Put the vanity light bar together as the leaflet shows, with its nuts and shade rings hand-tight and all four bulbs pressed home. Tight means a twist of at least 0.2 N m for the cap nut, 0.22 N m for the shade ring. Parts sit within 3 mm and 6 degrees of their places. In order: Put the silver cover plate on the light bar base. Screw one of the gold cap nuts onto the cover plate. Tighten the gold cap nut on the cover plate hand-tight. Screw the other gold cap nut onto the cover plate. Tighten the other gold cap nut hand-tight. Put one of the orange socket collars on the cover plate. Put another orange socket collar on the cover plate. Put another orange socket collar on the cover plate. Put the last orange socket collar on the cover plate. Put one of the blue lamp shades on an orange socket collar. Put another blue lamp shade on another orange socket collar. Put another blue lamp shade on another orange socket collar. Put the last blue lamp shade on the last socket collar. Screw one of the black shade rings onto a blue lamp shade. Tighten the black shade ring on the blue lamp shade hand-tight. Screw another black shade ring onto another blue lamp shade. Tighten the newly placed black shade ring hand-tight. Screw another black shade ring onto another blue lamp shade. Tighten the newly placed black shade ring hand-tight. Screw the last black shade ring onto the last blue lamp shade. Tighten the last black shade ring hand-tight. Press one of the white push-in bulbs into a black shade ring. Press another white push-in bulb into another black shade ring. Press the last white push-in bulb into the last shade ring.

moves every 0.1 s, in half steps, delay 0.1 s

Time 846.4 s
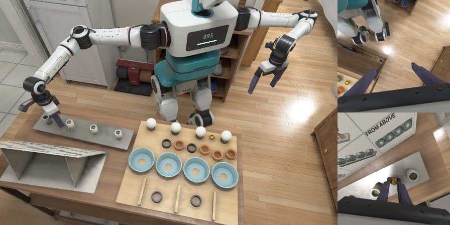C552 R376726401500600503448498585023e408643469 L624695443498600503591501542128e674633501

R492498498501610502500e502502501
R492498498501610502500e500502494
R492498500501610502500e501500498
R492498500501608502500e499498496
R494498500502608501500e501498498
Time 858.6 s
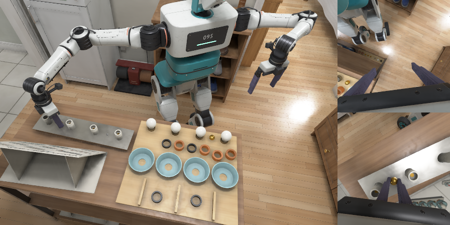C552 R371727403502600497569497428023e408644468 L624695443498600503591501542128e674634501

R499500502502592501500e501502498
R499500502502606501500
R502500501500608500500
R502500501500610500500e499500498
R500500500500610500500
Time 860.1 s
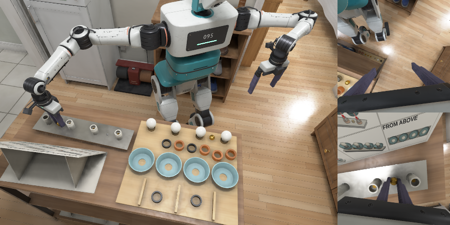C552 R376727402500600503426498567023e408644468 L624695443498600503591501542128e674633501

R493500494499608502500
R493500496499608502500e500500500
R493500496501610502500e501502498
R492500498501610502500e501500498
R492500498501608502500e501498498
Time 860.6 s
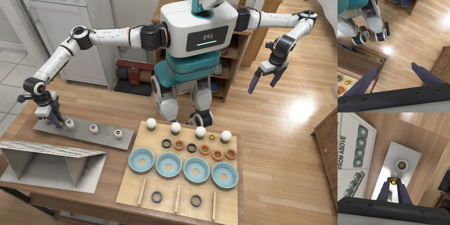C552 R374727400503600502521497598023e408644468 L624694443498600503591501542128e674633501

R492500500501608502500e499498496
R492500500501610502500e499500496
R492500500501610502500e499500496
R493500502501610502500e499498498
R493500502502602501515
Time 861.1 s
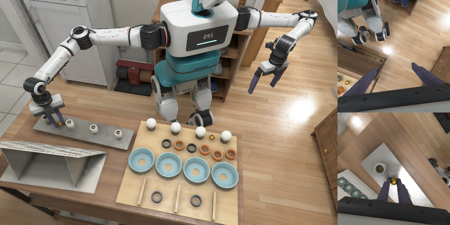C552 R372727401504600499595497531023e408644468 L624695443498600503591501542128e674634501

R495500503502568501511
R495500503502532501500
R495500503502512501500
hold
hold
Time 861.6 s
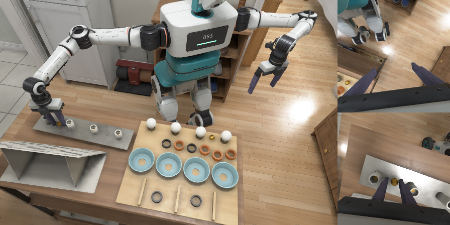C552 R371727402503600499600497497036e408643468 L624695443498600503591501542128e674634501

hold
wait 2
R500500500500454500500e500506500
R500500500500406500500
R500500500500392500500e501504502
R500500500500392500500
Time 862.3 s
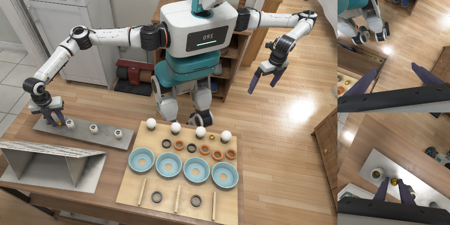C552 R371727401503600501591497542034e408643468 L624695443498600503591501542128e674633501

R500502500500392500500
R500500500500392500500e500500500
R501498498498392499500
R500500500498390499500e499504502
R500502500500390500500
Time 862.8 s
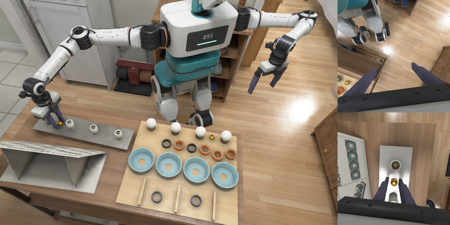C552 R373727400502600503509497600034e408643468 L624695443498600503591501542128e674634501

R500502500500392500500e501504502
R500500500500392500500
R500500500500392500500
R500500500498392499500e501502504
R500500500498390499500
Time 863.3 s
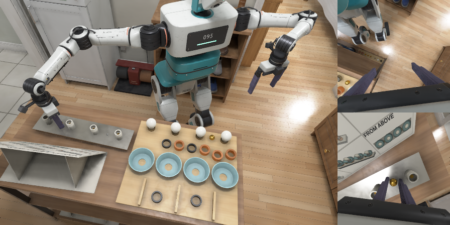C552 R375727402498600503419497558034e408643468 L624695443498600503591501542128e674633501

R500500500500390500500e500502500
R500498500500392500500
R500498500500392500500e500502500
R500500500500392500500
R500500500500392500500e500502500
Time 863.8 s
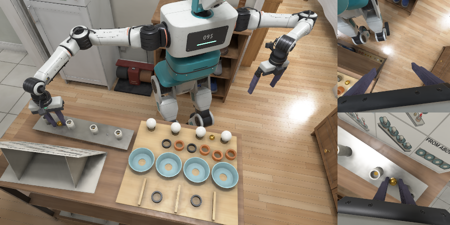C552 R375727404497600500409497458034e408643468 L624694443498600503591501542128e674634501

R498500499500392500500
R500500500500392500500
R500500500500390500500e501502502
R500500500500390500500
R499502502500392500500e499502498
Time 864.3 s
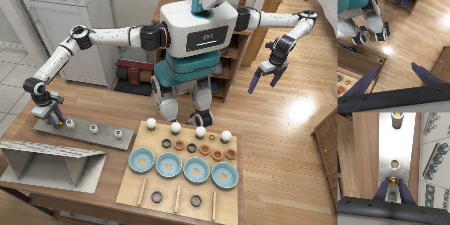C552 R373727405499600497481497402034e408644468 L624694443498600503591501542128e674633501

R500500500500392500500
R500498500500398500466e500504500
R500500500500432500500
R500502500500468500500
hold
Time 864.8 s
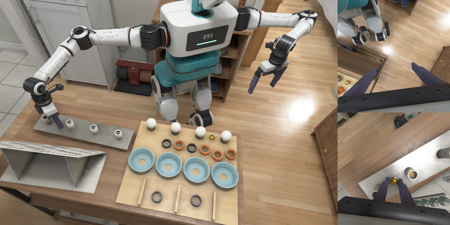C552 R371727403501600497567497426024e408644468 L624695443498600503591501542128e674633501

hold
hold
hold
R499500502502542501500
R499500502502584501500
R501500502500596500500e499502502
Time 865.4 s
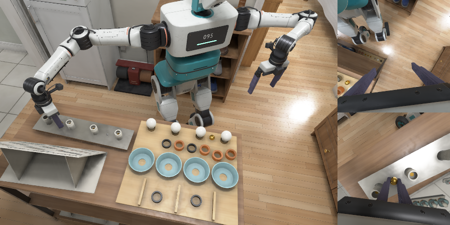C552 R372727404501600497551497414023e408643468 L624695443498600503591501542128e674633501

R502500501500596500500
R502500501501598498500e499502496
R502500499501598498500
R502500499500598500500e500500500
R501500498500598500500
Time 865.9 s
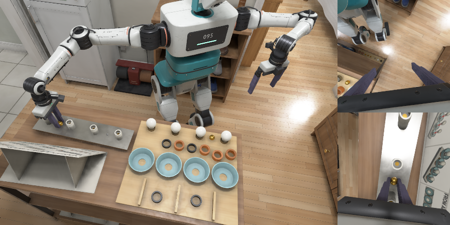C552 R373727405498600498461497408023e408643468 L624694443498600503591501542128e674633501

R501500496500598500500e499504496
R501502496500594500500
R499500496500578500500
R499500496500558500500
R500500494500542500500e502506501
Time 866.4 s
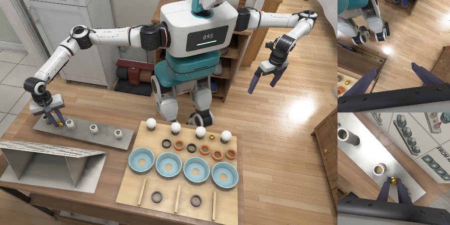C552 R375727404497600500406497466023e408643468 L624695443498600503591501542128e674634501

R498500493498532499500
R498500493498518499500
hold
hold
hold
